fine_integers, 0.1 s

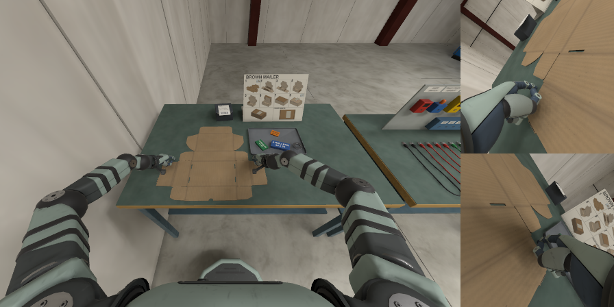R 619 -153 864, 4 -1 -100, 97 23 3, 0, tips 27 66 80, 24 93 101, 5 34 54, -8 32 49. L 614 343 863, 3 -1 -100, -97 23 -3, 0, tips 27 -65 79, 24 -94 101, 5 -34 54, -8 -31 49. Base. Head 0 50. Camera 129 0 1558, 64 0 -77, 0 -100 0
61908,-15336,86412,19244,24412,278,0,2735,6589,7965,2373,9305,10140,484,3408,5370,-800,3165,4949,61433,34298,86321,-19339,24465,-388,0,2722,-6548,7926,2417,-9430,10086,481,-3363,5399,-842,-3137,4911,0,0,0,17,8733

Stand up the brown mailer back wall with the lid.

61779,-15160,86127,19268,24461,156,0,2744,6567,7977,2411,9276,10198,487,3410,5361,-817,3110,5025,61263,34172,85893,-19380,24549,-169,0,2801,-6519,7916,2411,-9276,10198,479,-3326,5419,-839,-3140,4902,-5,24,1,-4,8716
